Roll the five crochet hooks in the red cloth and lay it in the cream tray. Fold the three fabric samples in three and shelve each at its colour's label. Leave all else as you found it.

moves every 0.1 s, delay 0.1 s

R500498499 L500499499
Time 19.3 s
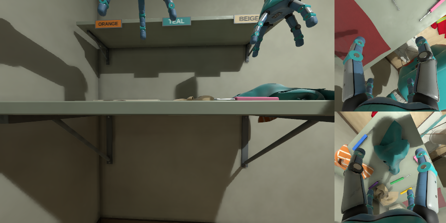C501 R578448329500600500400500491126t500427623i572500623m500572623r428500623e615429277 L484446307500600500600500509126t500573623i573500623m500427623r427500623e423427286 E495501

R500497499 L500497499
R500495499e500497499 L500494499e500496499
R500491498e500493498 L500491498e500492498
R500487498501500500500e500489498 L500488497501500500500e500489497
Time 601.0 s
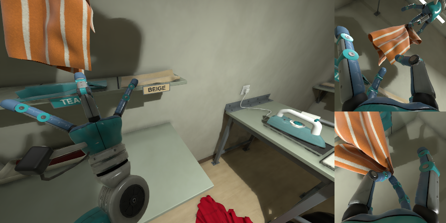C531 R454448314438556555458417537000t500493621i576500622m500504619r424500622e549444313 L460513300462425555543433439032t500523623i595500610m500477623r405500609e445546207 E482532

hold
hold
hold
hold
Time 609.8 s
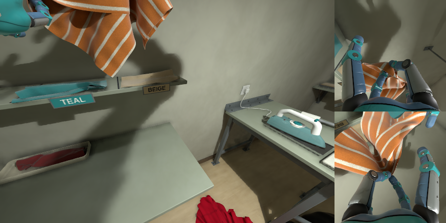C531 R482457336432553550457415531000t500493621i576500622m500504619r424500622e584458316 L440479315484483597434428477000t500505620i575500622m500497619r420500621e431543220 E482532

R506503503501498500500 L500482500493503486500
R506503503 L500481500493502487500
R505504502500499501500 L501481500493502486500
R505504502500498501500 L502480500493501486500e507480531
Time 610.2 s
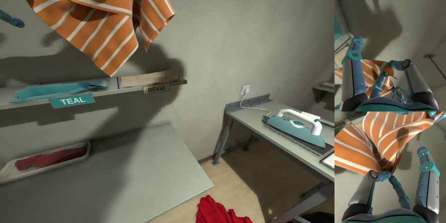C531 R485459338431553549457415530000t500493621i576500622m500504619r424500622e587461315 L440472316487496599420441487000t500505620i575500622m500497619r420500621e435538231 E482532

R504503502 L502480500493500487500e505478532
R504503502501498501500 L502479500493499487500e506476531
R503504501 L503479500493499486500e504473531
R504504501 L505478501493498486500e501470531
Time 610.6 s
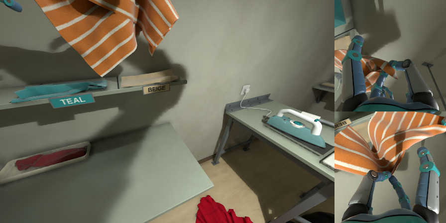C531 R486461340429551548457414528000t500493621i576500622m500504619r424500622e591463314 L441465316488509599409458493000t500505620i575500622m500497619r420500621e438529245 E482532

R504504501500498500500 L505479502492498486500e500468530
R503504501501498501500 L505478501492497487500e500467528
R502504501501499501500 L505478501493496488500e500466525
R502503500500499500500 L505481500494496490500e503472519
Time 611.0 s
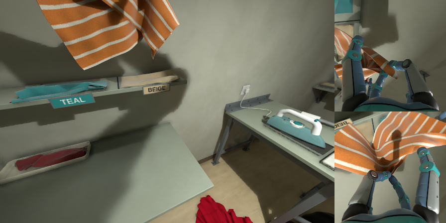C531 R488464340427550546457414527000t500493621i576500622m500504619r424500622e593465313 L443456317488523597403477494000t500505620i575500622m500497619r420500620e438515258 E482532

R501502499500499500500 L504486499496497492500
L503492498498498495500
hold
L500497499
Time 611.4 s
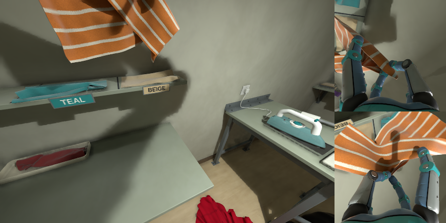C531 R488466341426550546457413526000t500493621i576500622m500504619r424500622e594467313 L444451317487531594401489490000t500505620i575500622m500497619r420500620e440506263 E482532

hold
L500498499
hold
E502497
